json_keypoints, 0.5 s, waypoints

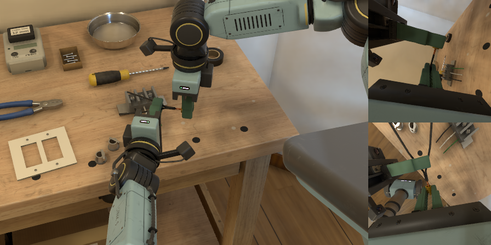R 470 -367 132, 0 -1 -100, 31 -95 0, 11. L 533 -351 129, 30 -95 0, -2 0 -100, 3. Camera 166 287 813, 30 -64 -71, -89 -45 2
{"right": {"points": [470.9, -366.7, 252.3, 465.7, -352.7, 132.2, 475.2, -382.3, 132.4]}, "left": {"points": [497.2, -236.7, 129.3, 532.8, -351.3, 117.3, 533.4, -351.2, 140.5]}}

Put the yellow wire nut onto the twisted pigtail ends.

{"right": {"points": [482.3, -362.5, 251.5, 477.7, -350.0, 131.4, 486.3, -376.5, 131.6]}, "left": {"points": [497.3, -236.4, 129.6, 532.9, -351.0, 119.3, 533.4, -350.9, 139.4]}}
